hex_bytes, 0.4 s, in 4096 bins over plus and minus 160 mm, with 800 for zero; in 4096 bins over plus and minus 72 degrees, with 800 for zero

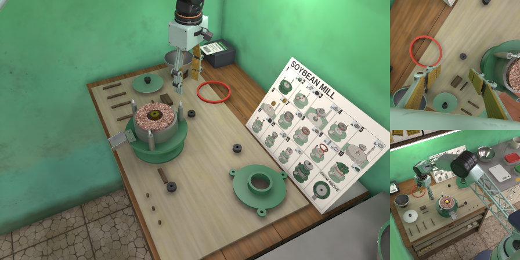R -28 695 929, -3 100 -3, -57 -4 -82, 96. Base. Camera 835, 0 72 70, 100 0 0

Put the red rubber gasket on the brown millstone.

9303ADACB8047FC7FF14B800800800
